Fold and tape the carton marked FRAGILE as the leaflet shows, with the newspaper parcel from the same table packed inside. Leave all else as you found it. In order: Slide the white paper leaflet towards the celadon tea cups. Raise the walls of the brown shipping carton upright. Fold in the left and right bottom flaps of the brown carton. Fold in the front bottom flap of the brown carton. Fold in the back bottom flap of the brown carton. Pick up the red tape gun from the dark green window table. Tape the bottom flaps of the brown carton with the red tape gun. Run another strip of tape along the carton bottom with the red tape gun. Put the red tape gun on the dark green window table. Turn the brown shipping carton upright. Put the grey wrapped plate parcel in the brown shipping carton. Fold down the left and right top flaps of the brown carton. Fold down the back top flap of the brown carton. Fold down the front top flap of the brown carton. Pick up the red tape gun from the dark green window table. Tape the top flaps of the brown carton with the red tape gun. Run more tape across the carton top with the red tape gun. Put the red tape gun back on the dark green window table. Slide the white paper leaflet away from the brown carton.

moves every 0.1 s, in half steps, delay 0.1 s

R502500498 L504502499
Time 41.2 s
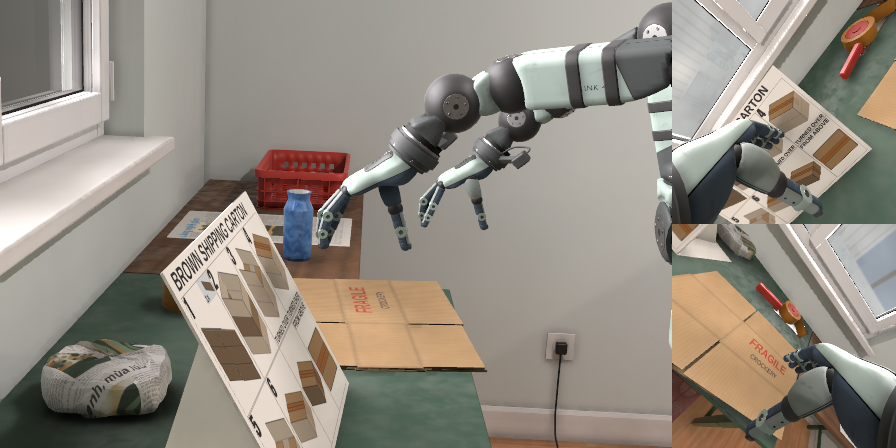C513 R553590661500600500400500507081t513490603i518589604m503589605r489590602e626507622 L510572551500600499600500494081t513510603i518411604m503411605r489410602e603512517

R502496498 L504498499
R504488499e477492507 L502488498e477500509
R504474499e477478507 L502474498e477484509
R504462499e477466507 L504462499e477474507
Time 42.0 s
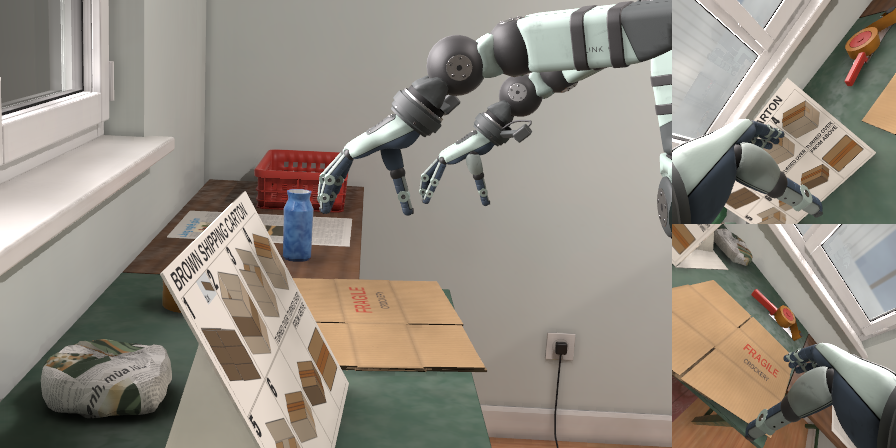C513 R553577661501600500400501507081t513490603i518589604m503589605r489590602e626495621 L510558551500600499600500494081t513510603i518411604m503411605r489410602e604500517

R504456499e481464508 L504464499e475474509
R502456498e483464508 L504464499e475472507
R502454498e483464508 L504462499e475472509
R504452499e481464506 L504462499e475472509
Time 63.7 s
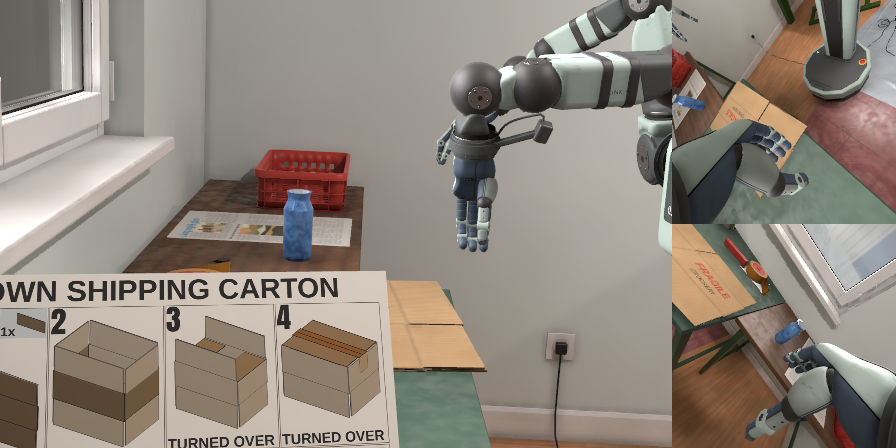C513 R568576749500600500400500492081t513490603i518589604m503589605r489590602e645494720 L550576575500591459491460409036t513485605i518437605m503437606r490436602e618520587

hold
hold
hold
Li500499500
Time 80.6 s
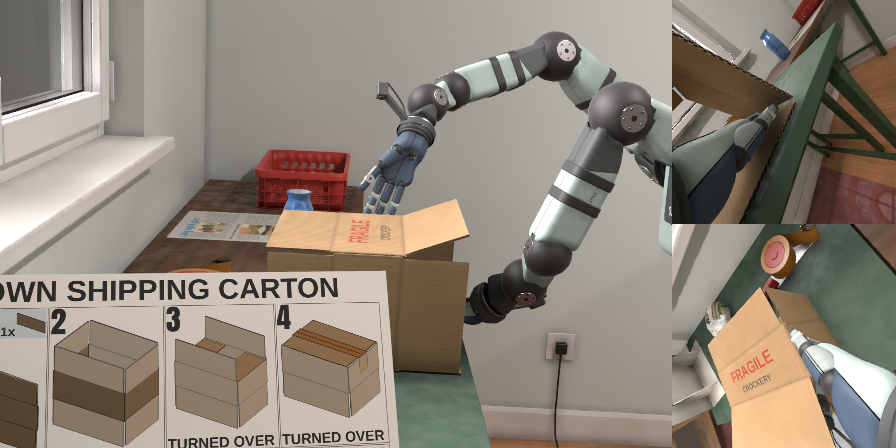C513 R525567645491511401463592514026t547587563i522621581m504630584r485621582e604519720 L548636636480597514577524441025t546413562i522380582m503370585r485378582e604535604

R502502565 Lr501502502
R502502531m500500501 Lr501501501
Rr500500501 Lm500510509
hold
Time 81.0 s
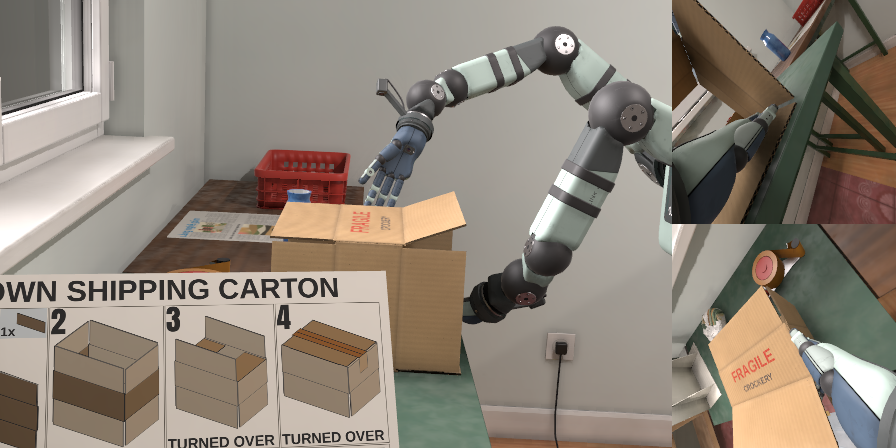C513 R525567654491511401463592514026t547587563i522621581m503630585r485622581e605518725 L548636636480597514577525441024t546413562i522380582m504371586r485379583e604535604

Rm500500499 Lr500500499
Li500502503m499510510r500500499
Rm500500499 L510512501497498494500m499511510r500500499
Rm500499501r500500499 L511498505500492498500i500502502r500500498
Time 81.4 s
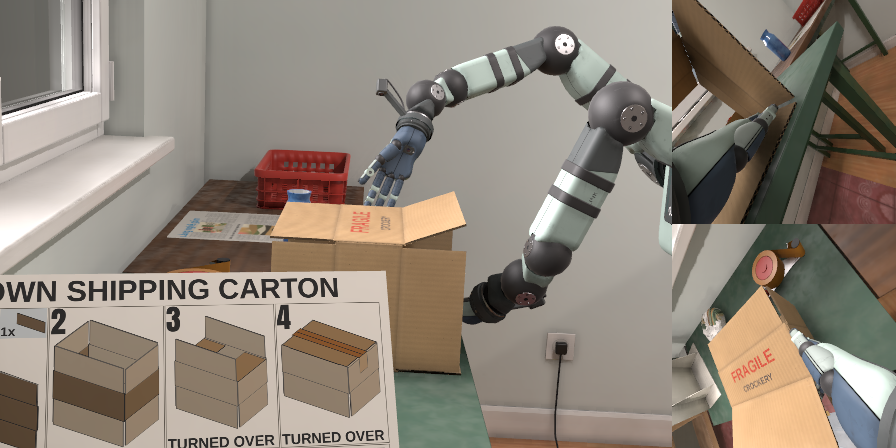C513 R525567654491511401463592514026t547587563i522621581m503630584r485621582e605518725 L548636636479597514577525442024t546413562i522380582m504372586r485379583e604535604

L519484506502488500500m499510510r500500498
L546480490i500500499m499509508r500498497
R506498503500500500500 L572480473500496498500i500498497
Rm500499502 L581480462m500496497
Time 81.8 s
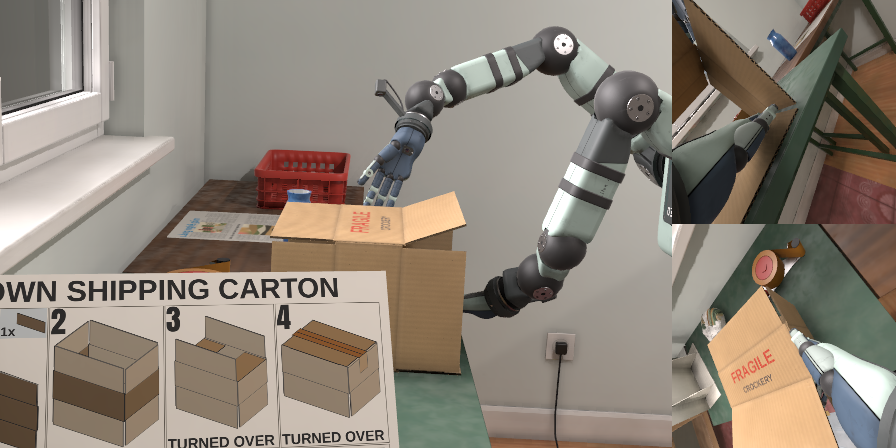C513 R525568654491512401463592514025t547587563i522621581m503629585r485621581e605518725 L556632633478596514581526447018t546413562i522382583m503382595r486381585e607529601

R503502504m500500501r500500501 L582482460i500498498m501492494
R505512523 L578482456m501492492
R509518541500502500500 L571478451m501495494
R508520549 L545464433498506498500m500497496
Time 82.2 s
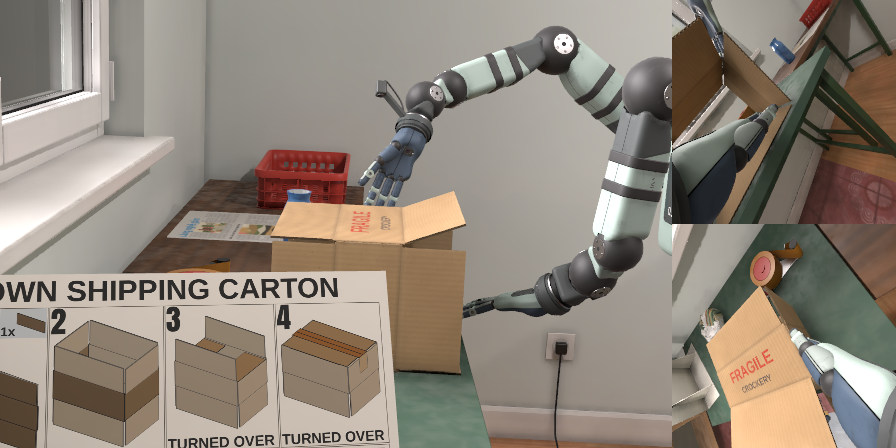C513 R525569658490512401464592515025t547587563i522621581m503629586r485621582e606518728 L572627623478596514581526447024t547413562i522379581m504374588r486380585e614524589

R506520551500502500500m500500499 L519452418495510495500
R504522547r500500499 L503446410495510493500m500499499
R504526545m500500499 L499446411495508493500
R503528543 L501448411495508493500
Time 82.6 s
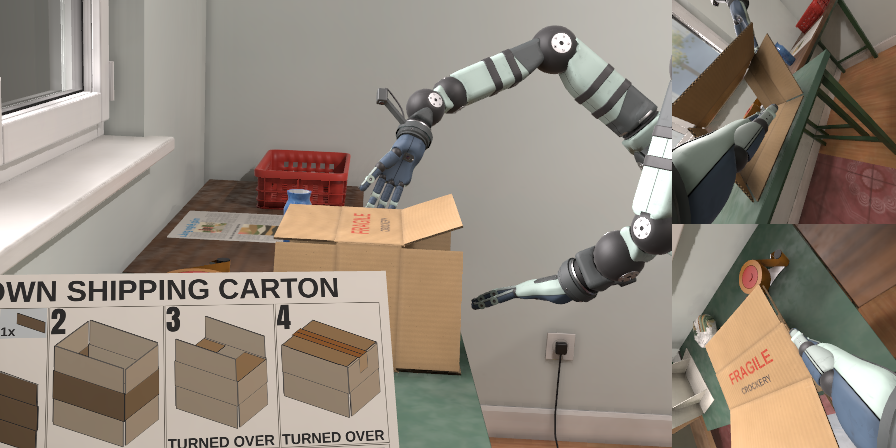C513 R526574668489512401464592515025t547587563i522621581m503629585r485621582e606519733 L574616604482598512578522441025t547413562i522379581m504372586r486380585e627514583

R506528547498500500500 L503450412495508493500
R516528561490496501500e489528537 L504448408495510493500
R525530574482494502500 L504446408495510493500
R528532578478492501500r500500501 L505446410495510493500
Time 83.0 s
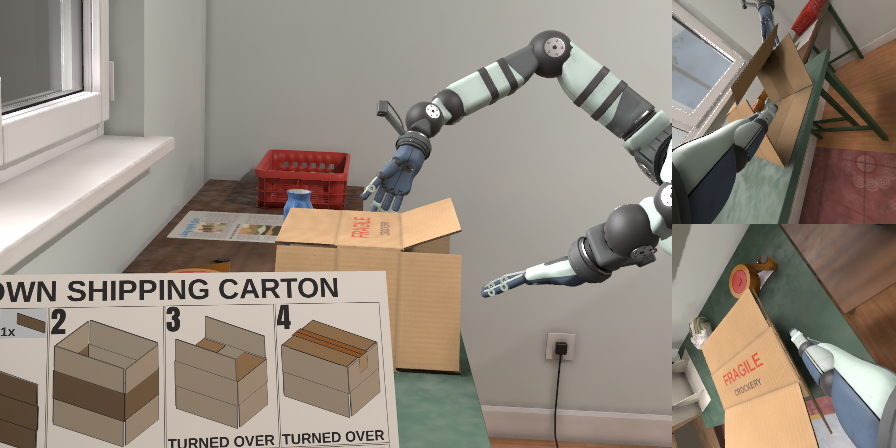C513 R528580680492505400463593508025t547587563i522621581m503629585r485621581e606522742 L575604583488599510574516435025t547413562i522379581m504372586r486380585e637510579

R530526568480492501500 L506452418495508493500
R545506528 L506474450
R560484488496498501500m500500501 L504494484
R568472470
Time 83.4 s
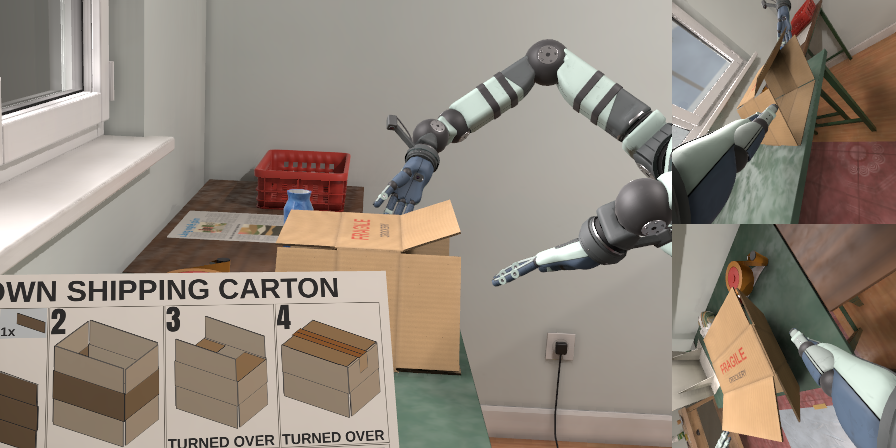C513 R537580687495495400462593497025t547587563i522621581m503629585r485621582e610522751 L576598571491599508572512432025t547413562i522379581m504372586r486380585e641510575

R568470472
R566474474
R560480475r500500499
R534490486
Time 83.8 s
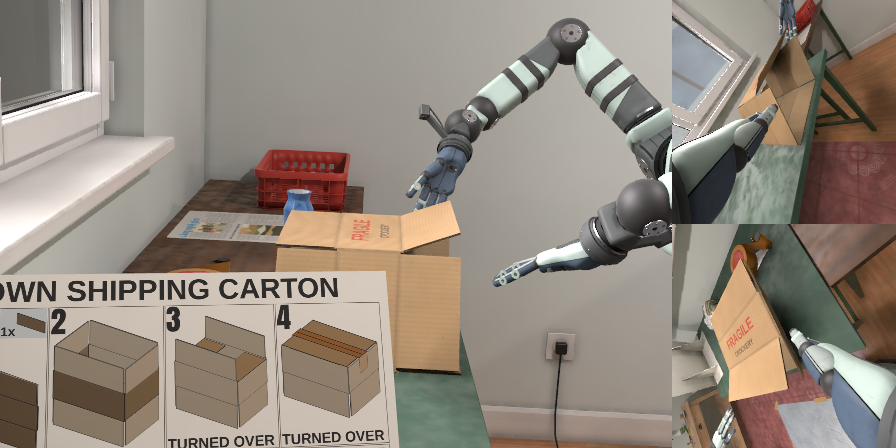C513 R551575680495495400462593497025t547587563i522621581m503629586r485621582e619513750 L576598572491599508572512432025t547413562i522379581m504372586r486380585e640510575

hold
R502502502
hold
R504500501 L504498502
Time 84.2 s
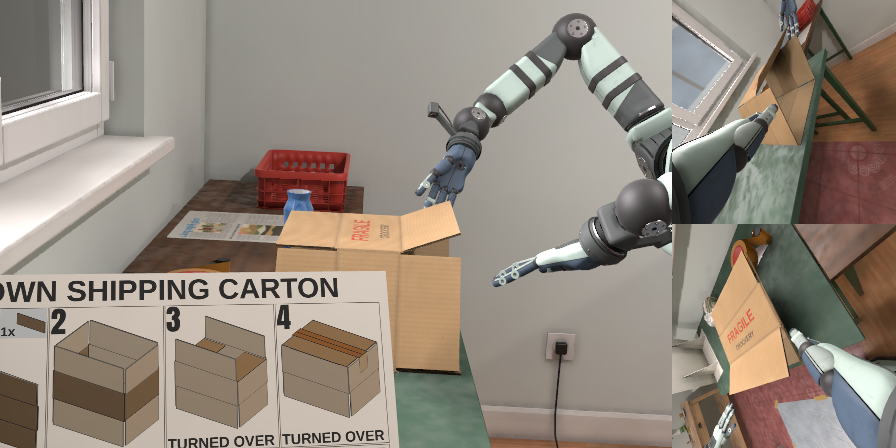C513 R552574680495495400462593497025t547587563i522621581m503629586r485621581e620512750 L575598572491599508572512432025t547413562i522379581m504372586r486380585e640510575

R504490501e488494486 L504490502e490500497
R504476502e487478488 L504476502e488484496
R504462502e489468495 L502460500e490470497
R503452504e492464497 L502450502e494464497
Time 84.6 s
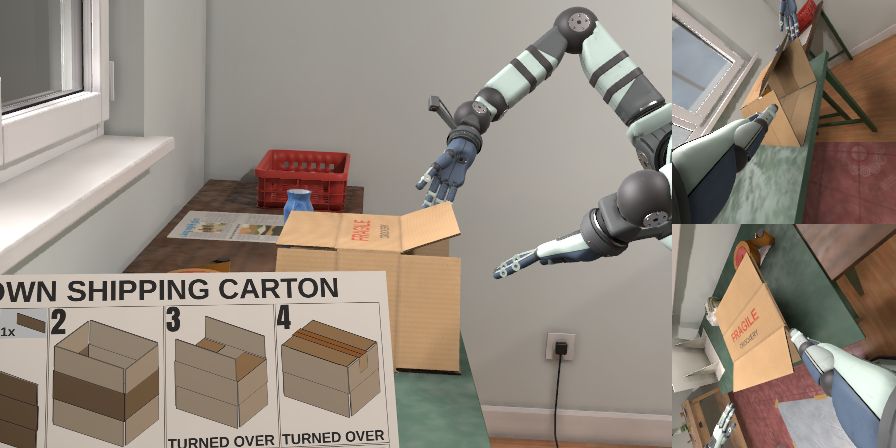C513 R552569679495495400462593497025t547587563i522621581m503629586r485621581e620507749 L576593571491599508572512432025t547413562i522379581m504372586r486380585e641505576

R501452504e492464497 L504452502e494466497
R502456502e488466496 L504458502e490468497
R502462502e486466496 L504460502e489468495
R502460502e486466496 L502460502e491466495
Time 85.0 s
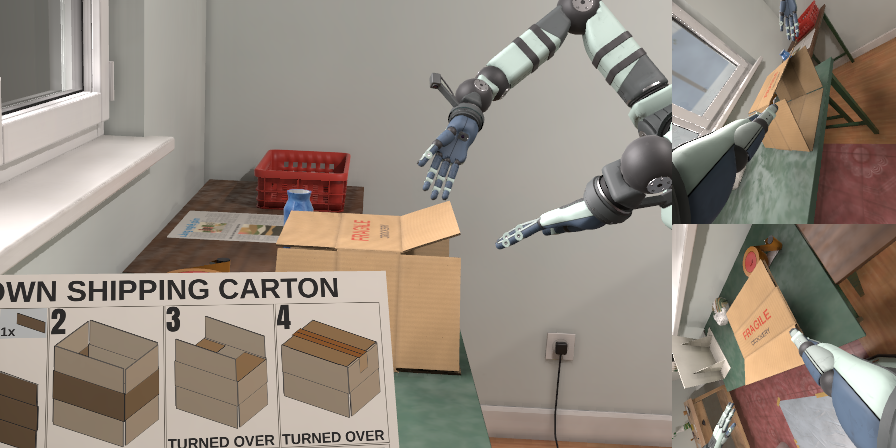C513 R552559680495495400462593497025t547587563i522621581m503629586r485621581e620497749 L576582571491599508572512432025t547413562i522379581m504372586r486380585e641495576

R504462502e487466494 L502460502e489468495
R504470502e485470494 L504468502e485472494
R504484502e480482495 L504484502e485484492
Re484498496
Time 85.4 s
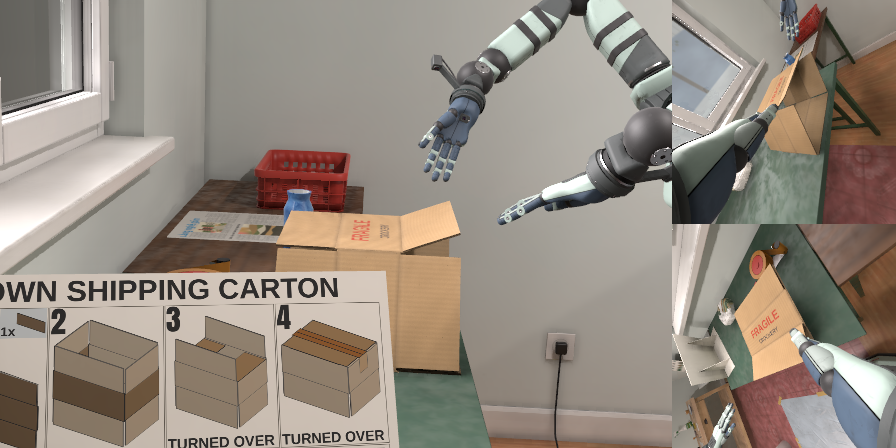C513 R552552680495495400462593497025t547587563i522621581m503629586r485621581e620490749 L576576571491599508572512432025t547413562i522379581m504372586r486380585e640488576

hold
hold
hold
hold
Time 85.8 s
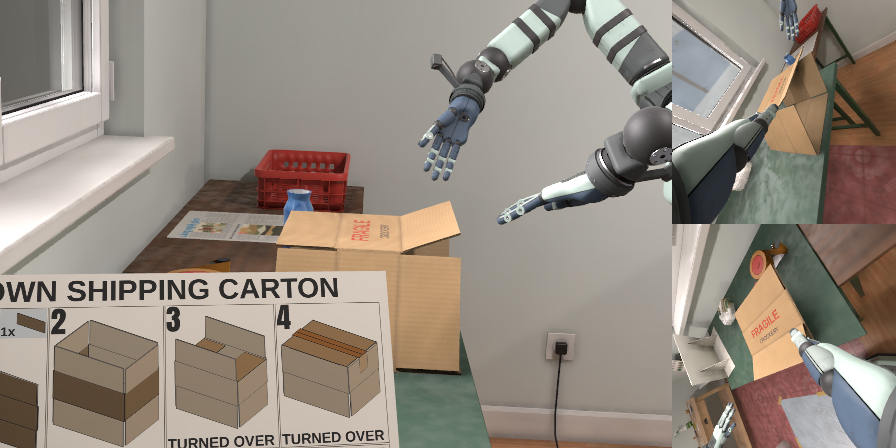C513 R552552680495495400462593497025t547587563i522621581m503629586r485621581e620490749 L576576571491599508572512432025t547413562i522379581m504372586r486380585e640488576

B504503496
B513509487
B524516475
B534522465
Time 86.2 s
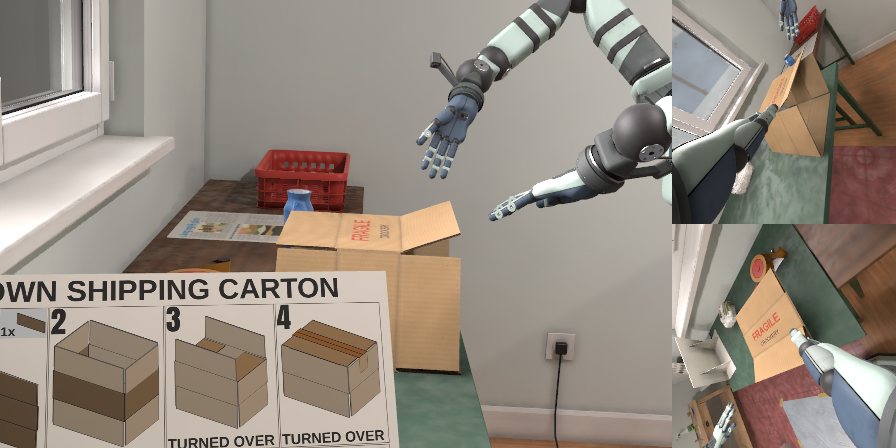C513 R548552681491495401462592499025t547587563i522621581m503629586r485621581e618490747 L567575572491599509570512429025t547413562i522379581m504372586r486380585e632488573

B542527458
B548530453
B550531450
B549530450
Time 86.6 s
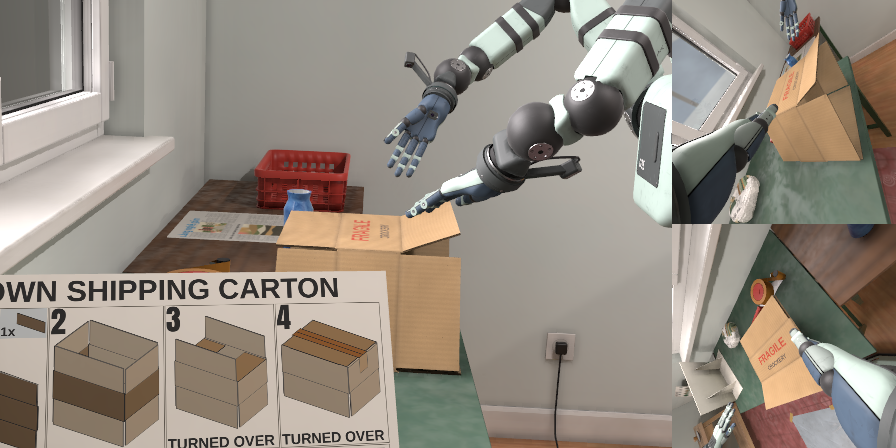C513 R531552685478495403463593504025t547587563i522621581m503629586r485621581e610490742 L535576575493599510559512420025t547413562i522379581m504372586r486380585e600487568

B545528454
B539525461
B529519471
R503502510500500500500 B518512481
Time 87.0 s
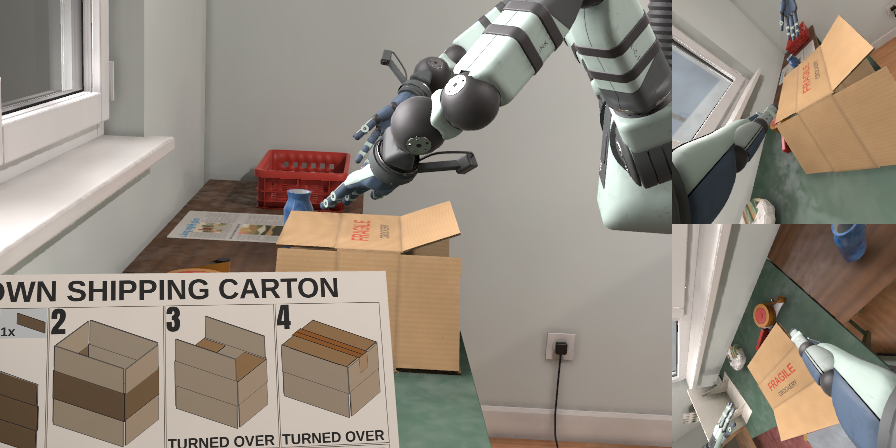C513 R518552691466495406463593509025t547587563i522621581m503629586r485621581e603490739 L508576580494599511549513414025t547413562i522379581m504372586r486380585e572487568

B508505491
hold
hold
hold
